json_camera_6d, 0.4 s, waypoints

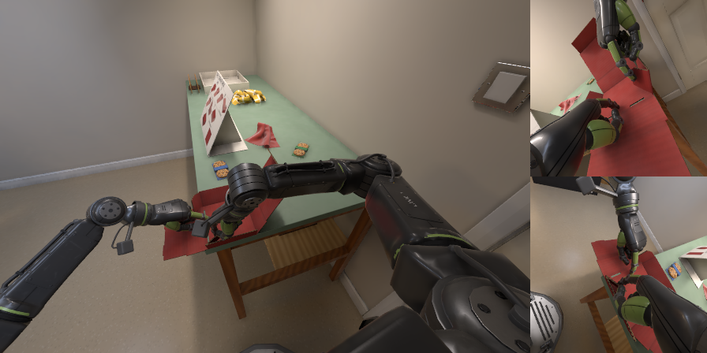R -81 165 497, 20 84 51, -75 -21 63, 0, tips 33 78 95, 29 110 121, 5 41 64, -10 37 59, -22 37 54. L -232 164 597, 19 64 75, -85 49 -21, 0, tips 32 -78 94, 29 -110 121, 5 -40 64, -9 -37 58, -22 -37 55. Base. Camera 1371, 0 -75 -66
{"right": {"position": [-0.081, 0.165, 0.497], "rotation": [-0.628, 0.510, -0.588, -0.753, -0.206, 0.625], "gripper": 0.000, "thumb": [0.033, 0.078, 0.095], "index": [0.029, 0.110, 0.121], "middle": [0.005, 0.041, 0.064], "ring": [-0.010, 0.037, 0.059], "little": [-0.022, 0.037, 0.054]}, "left": {"position": [-0.232, 0.164, 0.597], "rotation": [0.500, 0.594, -0.630, -0.845, 0.493, -0.206], "gripper": 0.000, "thumb": [0.032, -0.078, 0.094], "index": [0.029, -0.110, 0.121], "middle": [0.005, -0.040, 0.064], "ring": [-0.009, -0.037, 0.058], "little": [-0.022, -0.037, 0.055]}, "base": [0.000, 0.000, 0.000]}

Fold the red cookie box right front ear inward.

{"right": {"position": [-0.100, 0.163, 0.514], "rotation": [-0.628, 0.509, -0.589, -0.753, -0.205, 0.625], "gripper": 0.000, "thumb": [0.033, 0.077, 0.096], "index": [0.029, 0.109, 0.121], "middle": [0.005, 0.041, 0.064], "ring": [-0.010, 0.037, 0.059], "little": [-0.022, 0.037, 0.054]}, "left": {"position": [-0.233, 0.170, 0.600], "rotation": [0.494, 0.596, -0.633, -0.853, 0.472, -0.222], "gripper": 0.000, "thumb": [0.032, -0.078, 0.094], "index": [0.030, -0.101, 0.124], "middle": [0.005, -0.040, 0.064], "ring": [-0.009, -0.037, 0.059], "little": [-0.021, -0.037, 0.056]}, "base": [0.000, 0.000, 0.000]}
